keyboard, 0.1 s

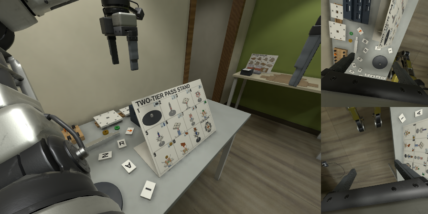R 263 60 160, 0 100 0, -67 0 74, 110. L -114 72 413, 0 100 0, 67 0 -74, 110. Base. Head 48 29. Camera 1226, 0 49 87, 100 0 0

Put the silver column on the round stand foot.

R> f10 L> f10
